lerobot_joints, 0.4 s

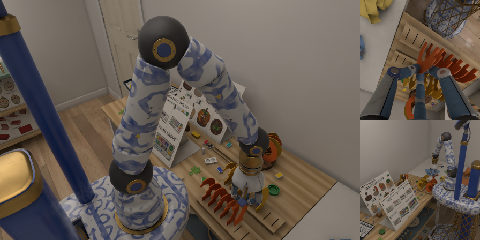R joints 15 15 -18 135 10 30 -131, 338 -161 157, 3 0 -100, -1 100 0, 0, tips 0 -8 145, 4 4 145, -5 4 144. Torso joints 589. Base. Camera -58 -426 821, 44 67 -60, 80 -59 -6
{"j1.pos": 14.5, "j2.pos": 14.8, "j3.pos": -17.6, "j4.pos": 134.8, "j5.pos": 10.4, "j6.pos": 30.2, "j7.pos": -131.1, "grip.pos": 0, "thumb_x.pos": 0.0, "thumb_y.pos": -7.9, "thumb_z.pos": 145.2, "index_x.pos": 4.4, "index_y.pos": 4.1, "index_z.pos": 144.9, "middle_x.pos": -5.2, "middle_y.pos": 4.1, "middle_z.pos": 144.4, "t1.pos": 589.4, "forward.pos": 0.0, "left.pos": 0.0, "turn_left.pos": 0.0}

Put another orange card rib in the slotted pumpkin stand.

{"j1.pos": 10.5, "j2.pos": 4.2, "j3.pos": -18.8, "j4.pos": 128.5, "j5.pos": 2.8, "j6.pos": 46.4, "j7.pos": -121.8, "grip.pos": 27, "thumb_x.pos": 0.0, "thumb_y.pos": 20.0, "thumb_z.pos": 125.0, "index_x.pos": -27.5, "index_y.pos": -15.9, "index_z.pos": 112.6, "middle_x.pos": 25.3, "middle_y.pos": -14.8, "middle_z.pos": 114.0, "t1.pos": 589.3, "forward.pos": 0.0, "left.pos": 0.1, "turn_left.pos": 0.0}
